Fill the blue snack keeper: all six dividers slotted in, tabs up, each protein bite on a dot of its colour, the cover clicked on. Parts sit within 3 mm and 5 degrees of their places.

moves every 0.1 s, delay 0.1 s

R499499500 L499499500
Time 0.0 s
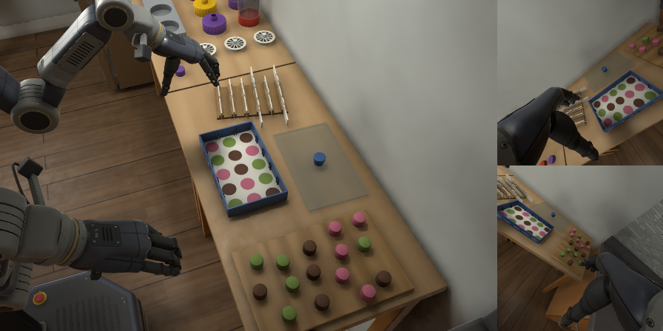C552 R453652316500600500595500531096t515488623i521606624m504606625r487607622l472604602e394667315 L464659426500600500405500469096t515512623i521394624m504394625r487393622l472396602e382659410

B503500500
B510501499
R500500500 B519503499
R502501501 B529505498
L502502502 B537506497
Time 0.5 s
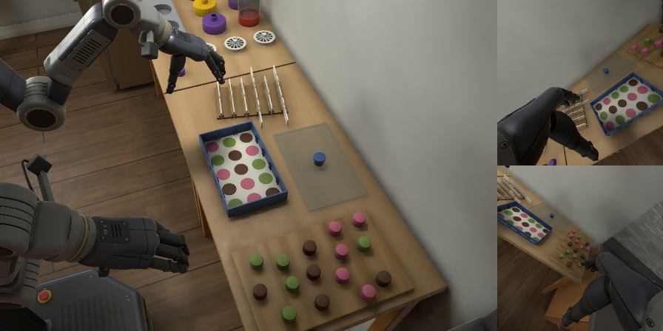C552 R457652318500600500595500531096t515488623i521606624m504606625r487607622l472604602e398667317 L469658427500600500405500469096t515512623i521394624m504394625r487393622l472396602e387659412

B544506497
B549506497
B551507497
B552508496
B551507496
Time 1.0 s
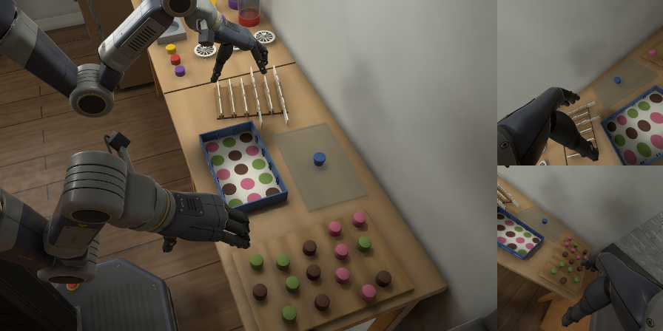C552 R481652329500600500596500530096t515488623i521606624m504606625r487607622l472604602e419667327 L495659438500600500404500471096t515512623i521394624m504394625r487393622l472396602e410659422

B549507497
B544506497
B538505497
B530504498
B521503499
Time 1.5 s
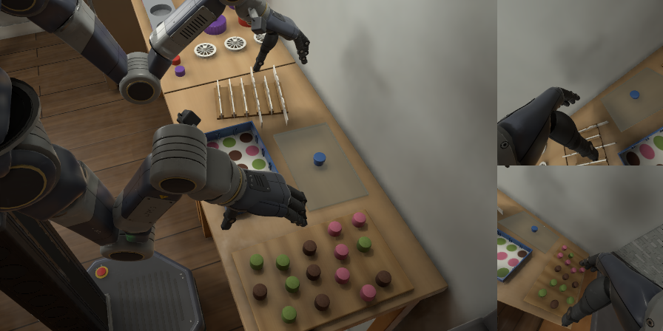C552 R503652338500600500596500528096t515488623i521606624m504606625r487607622l472604602e442667337 L518659447500600500404500472096t515512623i521394624m504394625r487393622l472396602e434659432

B512502499
hold
hold
hold
hold
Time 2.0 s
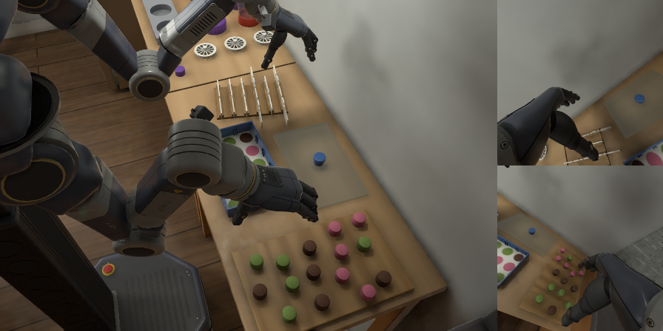C552 R506652339500600500596500528096t515488623i521606624m504606625r487607622l472604602e448667340 L521659448500600500404500472096t515512623i521394624m504394625r487393622l472396602e439659435

hold
hold
hold
hold
hold
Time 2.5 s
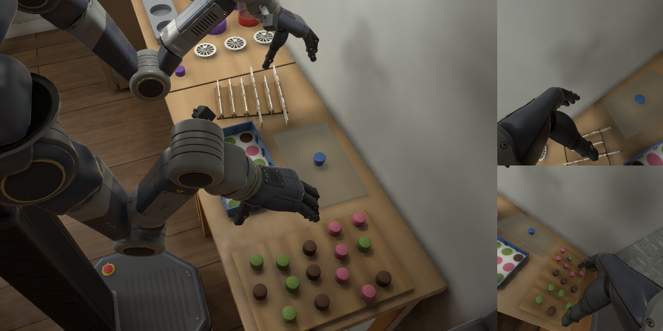C552 R507652339500600500596500528096t515488623i521606624m504606625r487607622l472604602e448667340 L522659448500600500404500472096t515512623i521394624m504394625r487393622l472396602e439659435

hold
hold
Li501500500r500507501l500501500
Li502500500m501500500r500533498l502518507
Lm502500500r502561474l505549500
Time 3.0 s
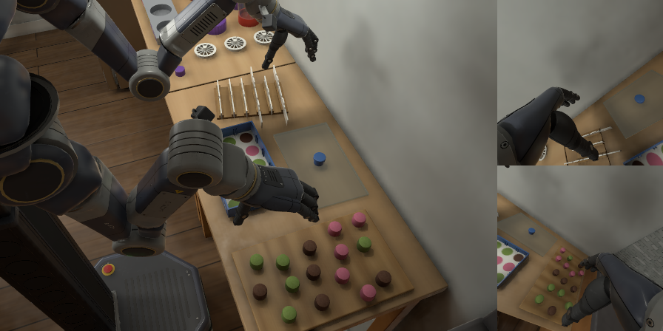C552 R507652339500600500596500528096t515488623i521606624m504606625r487607622l472604602e448667340 L522659448500600500404500472096t515512623i522395624m504394625r487398622l472397603e439659435

Li502500500r502555453l507562474
Lr504531452l505544455
Lr502507473l503515461
Ll501500480
Lr500500495
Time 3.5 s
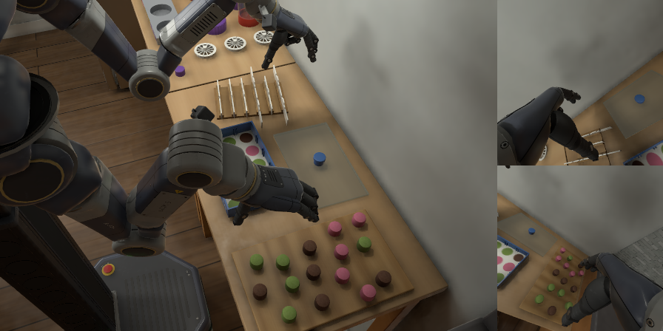C552 R507652339500600500596500528096t515488623i521606624m504606625r487607622l472604602e448667340 L522659448500600500404500472096t515512623i524395624m506394625r490460571l478461565e439659435

Lr500499495l501500496
Ri498500500m500488501r500494501l500499500 Ll500500498
Ri496500500m500457488r500467498l502482507
Ri495500500m502442464r502438474l505451500
Rm502456455r502445453l507438474
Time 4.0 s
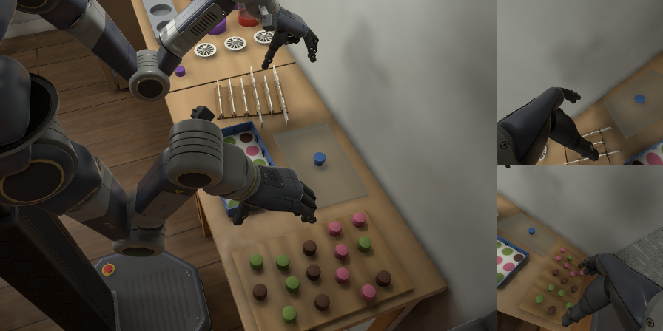C552 R507652339500600500596500528088t515488623i518605624m504576620r487585622l473593607e448667340 L522659448500600500404500472096t515512623i524395624m506394625r490459566l479461560e439659435

Ri498500500m502480465r503469452l505456455
Rm501495485l503484459
Rm500498493r500499491l500499480
Rm500500496r500500497
R498501497500498500500t500507501i500493501m500500497r500501496l500501498 L496499504t500493501i500510501m500508500
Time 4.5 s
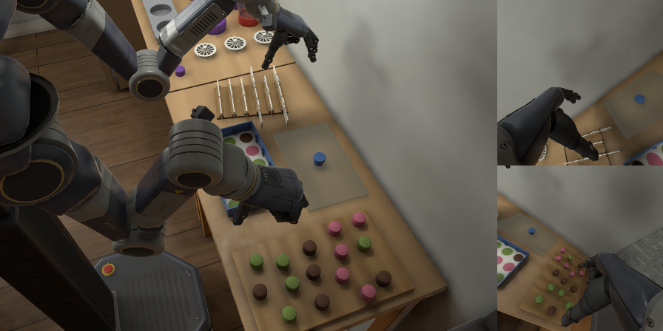C552 R507652339500600500596500528072t515488623i516605624m506543577r490539570l478538561e448667340 L522659448500600500404500472096t515512623i524395624m506394625r490459566l479461560e439659435

R496505489500494500500t500512501i500489501e497503489 L491499512500501500500t500488501i500515501m500512500
R495514486500490500500t500513501i500488501e486507478 L484500523500502500500t500487501i500513500m500512500
R495530489500485500500t500513500i500487500 L477499533500503500500t500487500i500511500m500512500
R496540494500482500500t500513500i500486500 L472504538500504500500t500487500i500512500m500512500
R497541498500483499500t500513500i500487500 L472516539500504500500t500487500i500513500m500512500
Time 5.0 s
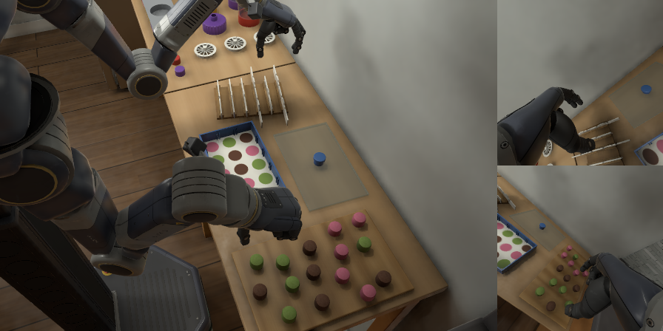C552 R505662334499600500589501546047t515504624i516588625m506543575r490540567l478539560e441670332 L514659460500600500403500475069t515496624i524413625m506410625r490459566l479461560e436660438

R498535500501486499500t500513500i500487500 L477529534500504500500t500488500i500512500m500512500
R499525500501490500500t500511500i500489500 L483541525500504500500t500489500i500512500m500512500
R500515499500494500500t500509500i500495500 L489549516500504500500t500490500i500512500m500512500
R500506499t500501500i500496500 L493553510500503500500t500491500i500512500m500512500
R499501499t500502500i499498500 L495552505500503499500t500490500i500506500m500512500
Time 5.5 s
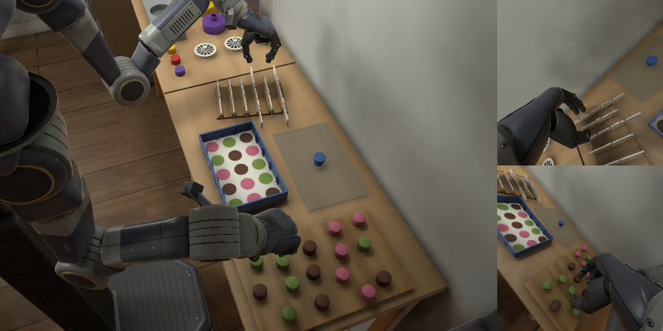C552 R505676334500600500578500563022t515521624i516572625m506543575r490540567l478539560e427671327 L505680474500600500401500483032t515478624i524433626m506429625r490459566l479461560e424666438

Ri500498500l501500499 L496547503500503499500t500490500i500505500m500505500
Rt500509498i500492498m500500498r500500498l501500498 L497538502501503500500t500496500m500504500
Rt500501500i500498500m500500499r500500499l501500500 L499527500501502500500t500496500
Rt500506499i500494499m500500499r500500499l500500499 L499517499t500497499i499502499m500504499
Rt500498501i500503501m500500501r500500501l500500501 Lt500498500i499500500m500501500
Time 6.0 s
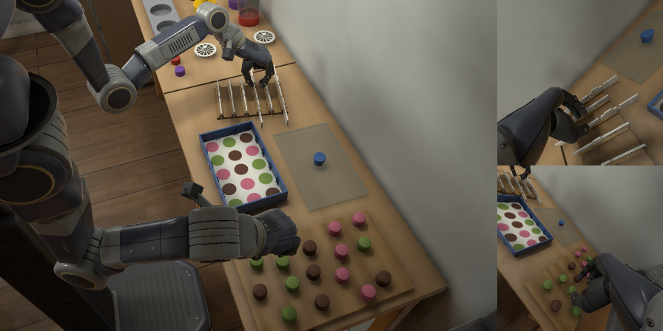C552 R505676334500600500578500563015t515525624i515567625m506543573r490540565l479539559e427671327 L504701476500600500401500488015t515469625i524439626m506438626r490459566l479461560e416669434

Li500499500
hold
Ri499502500
Rt500499500
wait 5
R498500499500499500500
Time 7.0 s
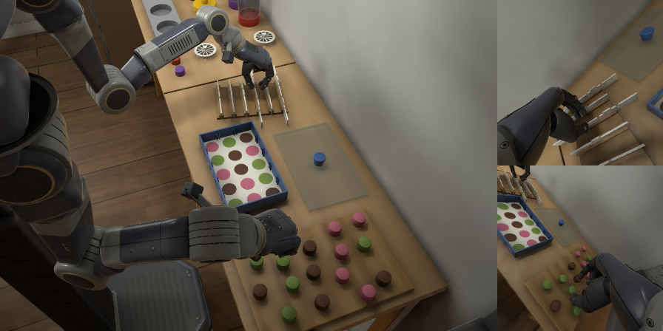C552 R505676334500600500578500563018t515524624i515570625m506543574r490540566l479539560e427671327 L504702476500600500401500488013t515467625i524439625m506439626r490459566l479461560e415669434

hold
hold
R499499500
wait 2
L499507499500501500500
L499515498
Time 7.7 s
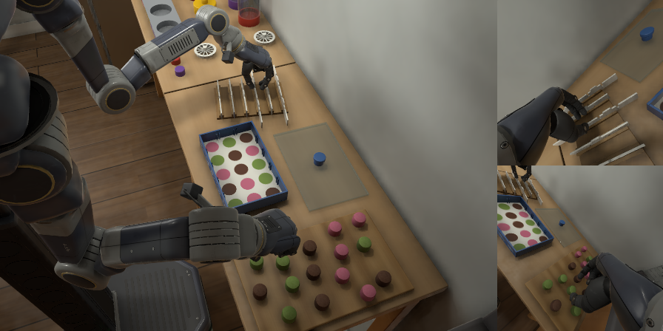C552 R505676334500600500577500563018t515524624i515570625m506543574r490540566l479539560e427671327 L504702476500600500401500488013t515467625i524439625m506439626r490459566l479461560e415669434

L499517499
L499513499499500499500
L499507500
L499503500500500500500m501498500
hold
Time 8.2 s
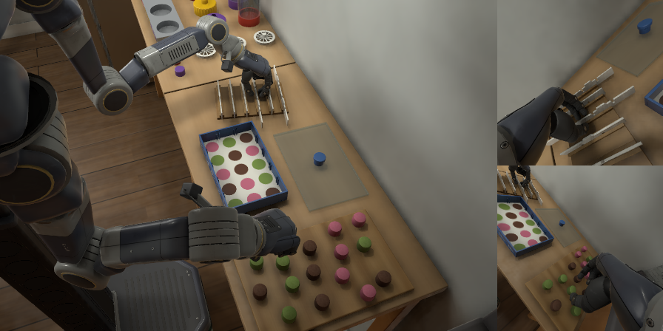C552 R505676334500600500577500563018t515524624i515570625m506543574r490540566l479539560e427671327 L503709475500600499401500489012t515467625i524439625m506441625r490459566l479461560e414669433

hold
L500500499m500497501
Lm500497501
Lt500498500i500502500m500499501
Lt500494500i500505500m500503501
Li500505500m500504500
Lt500495500i500505500m500505500
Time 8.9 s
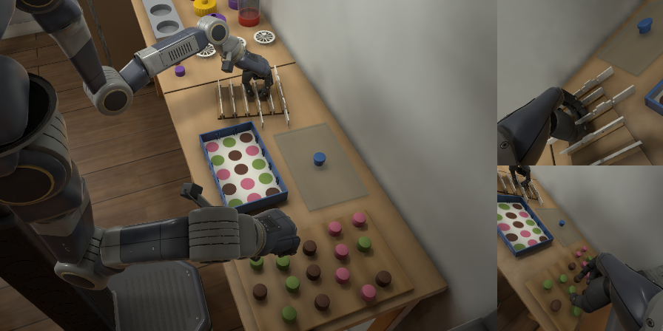C552 R505676334500600500577500563018t515524624i515570625m506543574r490540566l479539560e427671327 L503709475500600500401500489010t515465625i524441626m506440625r490459566l479461560e414669433

Lt500495500i500505500m500506500
Lt500495500i500506500m500501500
Lt500498499i499501499m500501499
Lr500500499l500500499
L499498500r500500498l500500498
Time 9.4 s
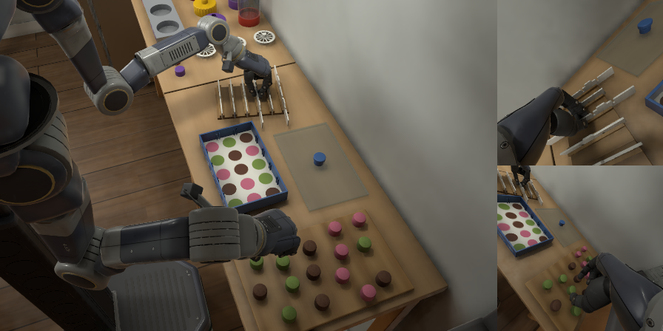C552 R505676334500600500577500563018t515524624i515570625m506543574r490540566l479539560e427671327 L504709475500600500401500489001t515461625i524446626m506444626r490459566l479461560e414669433

L500491500
L500481500i500501500
L499475498
L498471496500499500500
L498472482500498500500m500501499
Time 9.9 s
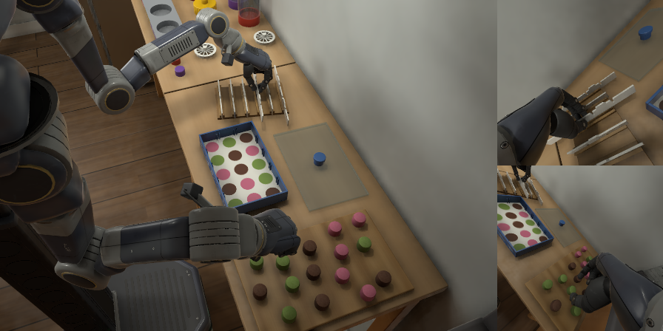C552 R505676334500600500577500563018t515524624i515570625m506543574r490540566l479539560e427671327 L504702475500600500401500489001t515461624i523445626m506444625r490460564l479461558e415669433

L497476464500496500500
L495484450500495500500
L495492443500494500500m500501500
L495497440500494501500
L495499439500495501500
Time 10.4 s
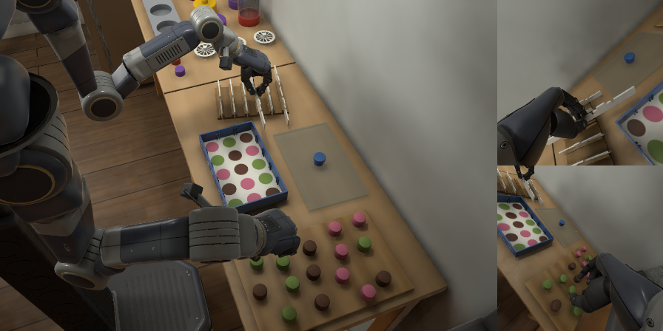C552 R505676334500600500577500563018t515524624i515570625m506543574r490540566l479539560e427671327 L502692455501600500402501481001t515461624i523445626m507444625r490460564l479461558e408670429

L495500440500495500500
L495500440499494500500
L495503443499494500500
L495508448500495500500
L496513464500497500500
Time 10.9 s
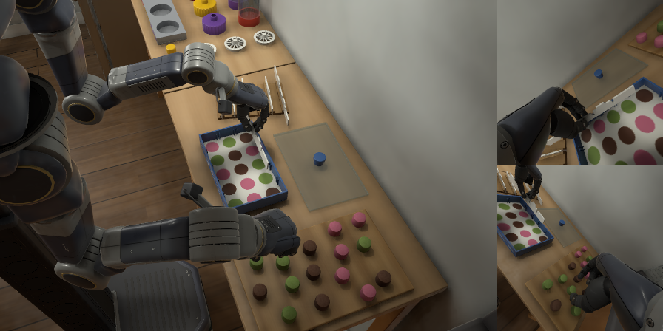C552 R505676334500600500577500563018t515524624i515570625m506543574r490540566l479539560e427671327 L499692422500600500405500470001t515461624i524445626m507445625r490460564l479461558e402671427

L498516482499498500500
L498512494
L499505499
L499501500500500500500
hold
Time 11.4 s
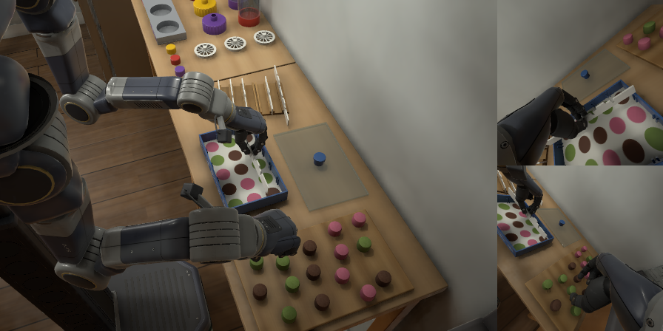C552 R505676334500600500577500563018t515524624i515570625m506543574r490540566l479539560e427671327 L498698412500600500406500467001t515461624i524445626m507445625r490460564l479461558e402671427

hold
L499499501500499498500
L498500502500499496500
L497501501499500496500
L497501501499500496500
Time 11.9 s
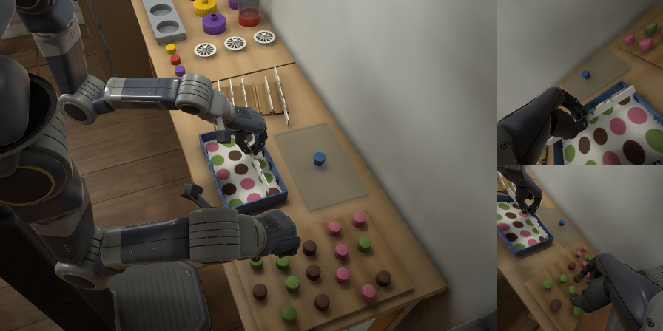C552 R505676334500600500577500563018t515524624i515570625m506543574r490540566l479539560e427671327 L498698412503600500406503466001t515461624i524445626m507445625r490460564l479461558e400671427

L498501501
L499502500
L499502500
L499501500500500499500
hold
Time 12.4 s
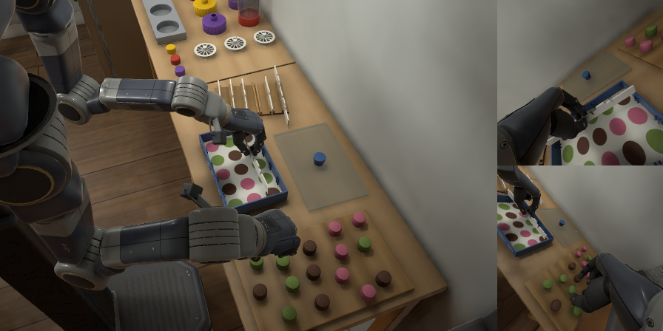C552 R505676334500600500577500563018t515524624i515570625m506543574r490540566l479539560e427671327 L498699412506600499406506466001t515461624i524445626m507445625r490460564l479461558e397671427

L499500500
hold
hold
L499503500
L498506500499500500500
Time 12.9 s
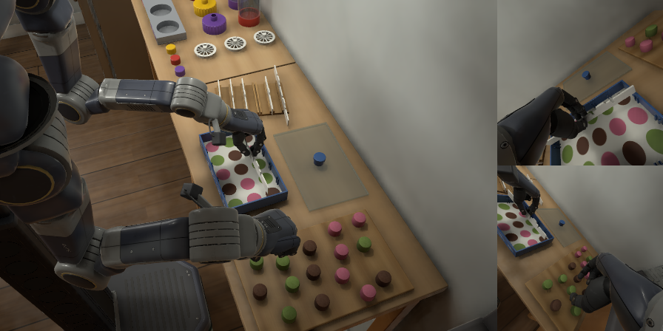C552 R505676334500600500577500563018t515524624i515570625m506543574r490540566l479539560e427671327 L498700412507600499406506466001t515461624i524445626m507445625r490460564l479461558e397671427

L498504501
L498502502500500500500
L498502501502500500500
L499502500503500501500
L500502499
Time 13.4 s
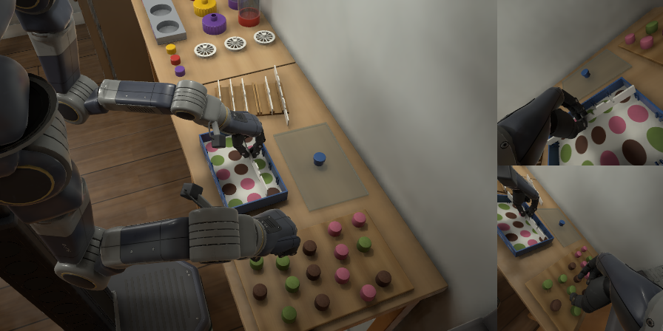C552 R505676334500600500577500563018t515524624i515570625m506543574r490540566l479539560e427671327 L498702412507600500406506466001t515461624i524445626m507445625r490460564l479461558e396670427

L500502499
L499505499
L499508500
hold
L499501500
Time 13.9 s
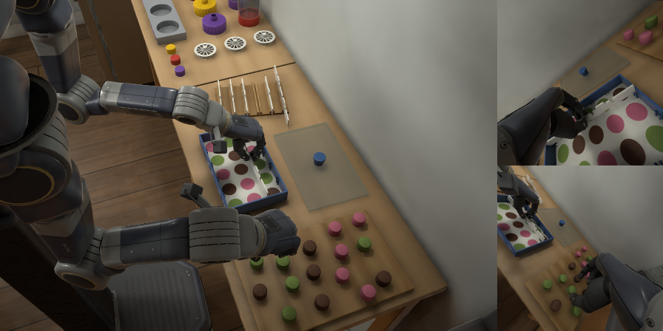C552 R505676334500600500577500563018t515524624i515570625m506543574r490540566l479539560e427671327 L498705412506600501406506466001t515461624i523445626m507445625r490460564l479461558e396671427

hold
hold
L499506500501500500500
L499512500502500501500
L499511499502500501500
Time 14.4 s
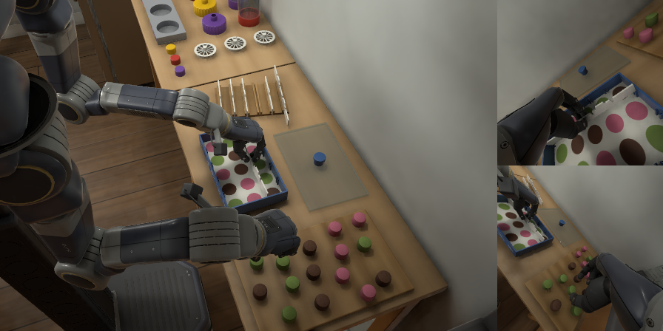C552 R505676334500600500577500563018t515524624i515570625m506543574r490540566l479539560e427671327 L498707412506600502406506466001t515461624i523445626m507445625r490460564l479461558e396670427

L499507500
hold
hold
L499500500
hold
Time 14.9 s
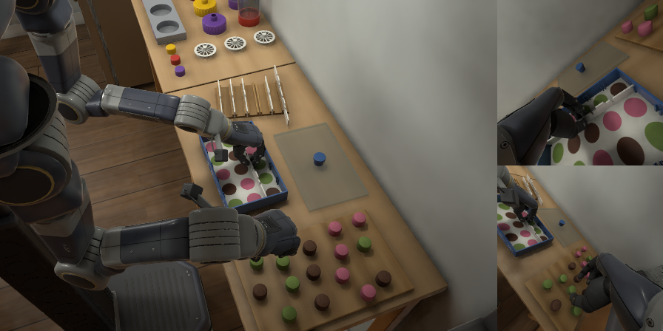C552 R505676334500600500577500563018t515524624i515570625m506543574r490540566l479539560e427671327 L498710412505600503406506466001t515461624i523445626m507445625r490460564l479461558e396670427

L499500500
hold
hold
hold
L499501501
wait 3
L499499500t500499500
Lt499500500i500501500m500501500
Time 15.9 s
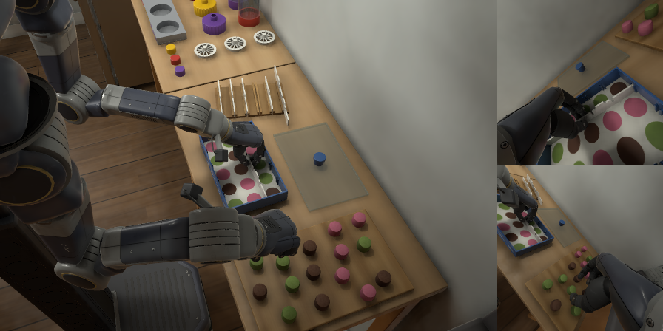C552 R505676334500600500577500563018t515524624i515570625m506543574r490540566l479539560e427671327 L498710412505600503406506466001t515461624i523445626m507445625r490460564l479461558e396670427

L499499500t500502500i500498500m500498500
Lt500503500i500497500m500497500
L499497500t500504500i500495500m500495500
L499494500t500505500i500495500r500500501l500500501
L499487500i500497500
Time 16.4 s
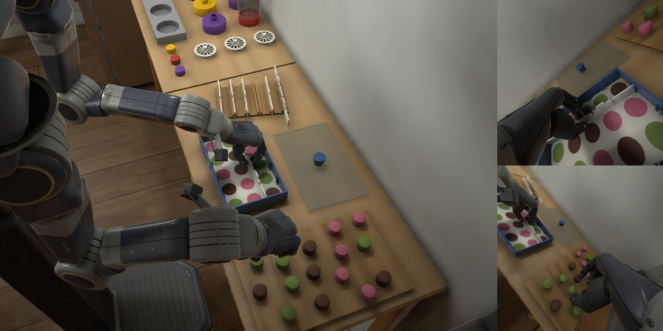C552 R505676334500600500577500563018t515524624i515570625m506543574r490540566l479539560e427671327 L498709412505600503406506466008t515464624i524441626m507441625r490460564l479461558e396671427

L499479501r500500502
L502474509500501500500l500500501
L507473521500503500500
L513479537499504501500
L516488549499505501500
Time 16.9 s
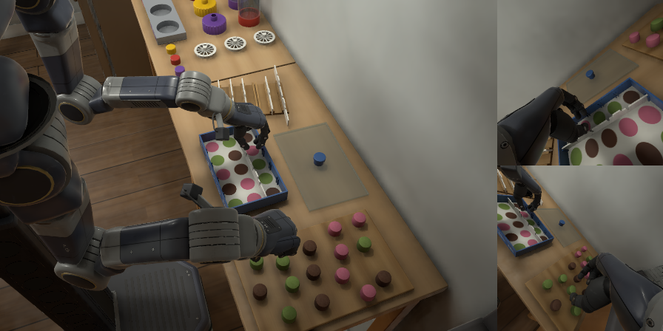C552 R505676334500600500577500563018t515524624i515570625m506543574r490540566l479539560e427671327 L500698418505600503405506469013t515467624i524439626m507439625r490460566l478461559e399671427

L518494555499505501500
L518498556500505501500
L519499556500505501500
L519499556500505501500
L518499556500505501500
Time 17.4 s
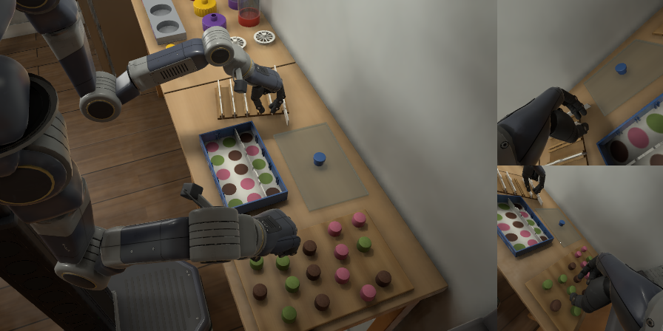C552 R505676334500600500577500563018t515524624i515570625m506543574r490540566l479539560e427671327 L511696449502600501402502478013t515467624i524439626m507439625r490460566l478461559e410670429

L517501555499505501500
L516505550500505501500
L514509543500504500500
L509513529500503500500
L504514514
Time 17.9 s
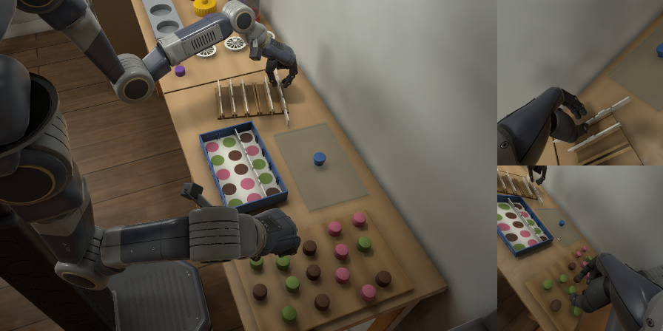C552 R505676334500600500577500563018t515524624i515570625m506543574r490540566l479539560e427671327 L520699476500600500401500487013t515467624i524439626m507439625r490460566l478461559e427665438

L501509504501501500500
hold
hold
hold
hold
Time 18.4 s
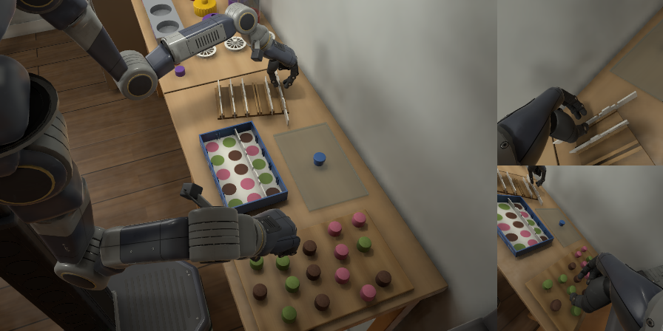C552 R505676334500600500577500563018t515524624i515570625m506543574r490540566l479539560e427671327 L521702478500600500401500488013t515467624i524439626m507439625r490460566l478461559e429664440

hold
hold
L499499499
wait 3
L501508499500500499500
L503516498
L501517498
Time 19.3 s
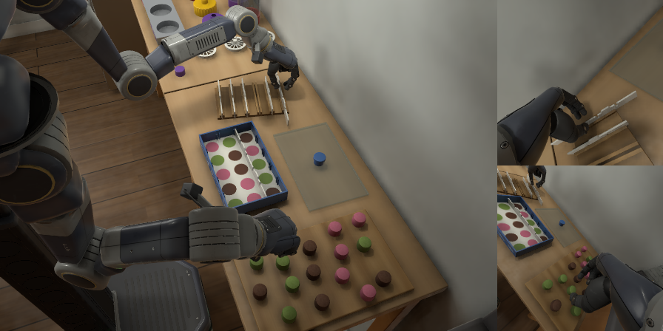C552 R505676334500600500577500563018t515524624i515570625m506543574r490540566l479539560e427671327 L522705477500600500401500488013t515467624i524439626m507439625r490460566l478461559e428664440

L500512499
L499507500
hold
hold
hold
Lt500495500i500506500m500505500
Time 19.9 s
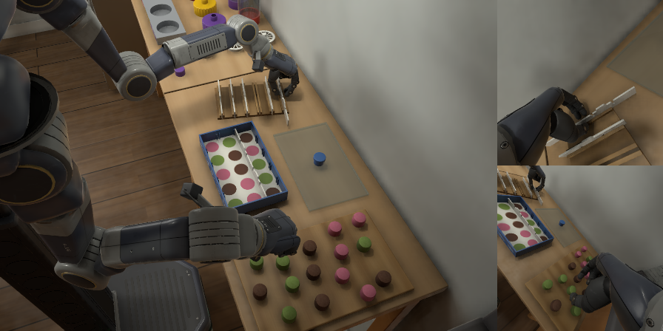C552 R505676334500600500577500563018t515524624i515570625m506543574r490540566l479539560e427671327 L522709477500600500401500488013t515467624i524439626m507439625r490460566l478461559e428664440

hold
Lt500495500i500506500m500505500
Lt500495500i500506500m500506500
Lt500499500i500505500m500505500
Lt500498499i500501499m500500499r500500499
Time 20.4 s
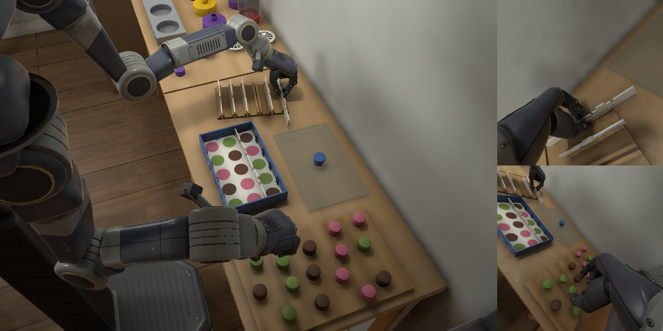C552 R505676334500600500577500563018t515524624i515570625m506543574r490540566l479539560e427671327 L522709477500600500401501488001t515463625i524446626m507446626r490460566l478461559e428664440

Ll501500499
L499499499r500500498
L499492500l500500498
L499483500t501497499l500500499
L499475499
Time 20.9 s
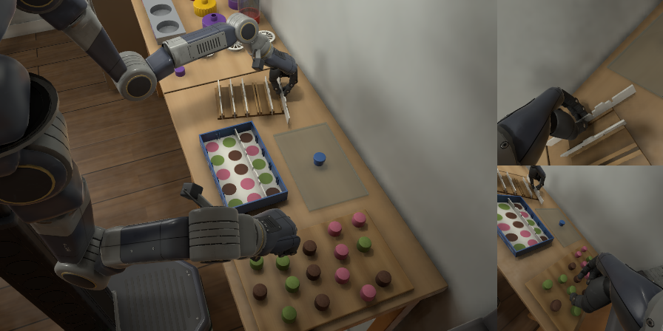C552 R505676334500600500577500563018t515524624i515570625m506543574r490540566l479539560e427671327 L522707477500600500401500488002t515462624i524446625m507445625r491460564l479461558e428664440

L499471497t500498500m500501500
L494472488500499500500
L485475472500497500500
L477481457500496500500i500502500
L473489448500495501500m499502499
